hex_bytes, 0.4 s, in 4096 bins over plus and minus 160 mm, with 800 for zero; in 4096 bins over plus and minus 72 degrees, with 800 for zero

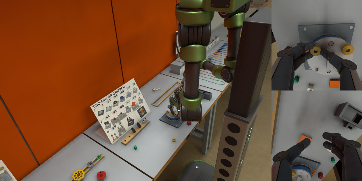R 332 961 1420, 0 100 0, 99 0 -17, 27, tips 0 -23 146, 12 21 146, -12 22 146. L 184 1010 1154, 0 100 -1, -68 0 73, 11, tips 0 15 145, 12 -13 146, -12 -13 146. Base. Camera 1883, -6 56 83, 99 10 0

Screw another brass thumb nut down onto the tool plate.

800800800800800800C978008008008008008008008008007FE8057FA800800800E8380086781A8007B080E8007B680C800800800
